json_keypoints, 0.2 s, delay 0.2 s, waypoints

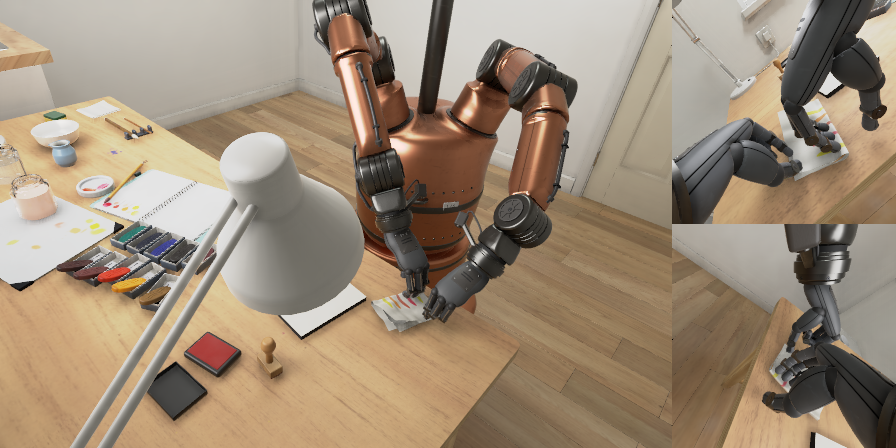R 571 -123 21, -15 5 -99, 90 43 -11, 27, tips 13 20 104, 18 59 106, 3 59 106, -10 59 102. L 640 -94 12, -14 -22 -96, -68 73 -6, 2, tips 15 -29 104, 13 -51 105, 5 -37 61, -8 -34 54. Camera 1192 -293 594, -81 3 -58, 2 100 3
{"right": {"points": [589.2, -129.3, 139.5, 550.4, -133.5, 23.6, 592.6, -113.3, 18.3], "thumb": [12.6, 19.6, 104.4], "index": [17.6, 59.1, 105.8], "middle": [2.8, 59.4, 105.6], "ring": [-10.3, 59.3, 101.7]}, "left": {"points": [657.5, -67.0, 128.2, 632.7, -85.5, 11.7, 647.7, -101.5, 13.2], "thumb": [14.5, -29.2, 104.0], "index": [13.2, -51.1, 105.3], "middle": [5.5, -36.6, 60.9], "ring": [-8.1, -34.0, 54.2]}}

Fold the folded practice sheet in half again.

{"right": {"points": [587.4, -130.8, 127.7, 548.2, -134.4, 12.0, 589.4, -114.1, 6.7], "thumb": [12.6, 19.7, 104.5], "index": [17.6, 58.3, 105.9], "middle": [3.5, 58.4, 105.0], "ring": [-10.5, 59.6, 102.5]}, "left": {"points": [656.3, -67.6, 123.8, 631.0, -85.5, 7.3, 647.2, -102.3, 8.7], "thumb": [12.7, -27.9, 104.4], "index": [13.0, -51.7, 105.3], "middle": [5.4, -36.6, 60.8], "ring": [-8.1, -34.0, 54.6]}}
